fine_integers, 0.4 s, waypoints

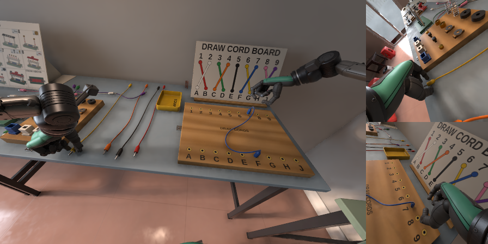R 593 -444 876, -10 29 -95, 92 40 2, 13, tips 17 27 106, 17 67 108, 6 43 74, -10 41 65, -22 39 59. L 498 265 815, 1 0 -100, -30 -95 0, 11, tips 15 -28 124, 15 -66 125, 6 -43 74, -10 -40 66, -21 -39 60. Base. Camera 215 -18 1162, 70 -18 -69, -19 -98 6
59270,-44434,87559,-15718,-24096,-2815,1331,1719,2694,10601,1712,6733,10820,613,4317,7380,-1009,4108,6480,-2163,3941,5920,49827,26499,81489,31027,-4814,111,1116,1502,-2836,12416,1498,-6575,12537,627,-4329,7373,-986,-3998,6610,-2113,-3881,5991,0,0,0

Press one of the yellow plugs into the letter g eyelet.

59288,-44413,87514,-15718,-24094,-2794,1379,1773,2662,10643,1704,6727,10818,612,4326,7401,-1010,4014,6569,-2130,3941,5897,49814,26520,81317,31018,-4817,72,452,1511,-3285,12443,1546,-5965,12551,632,-4349,7309,-988,-4012,6535,-2086,-3872,5997,-2,-9,3
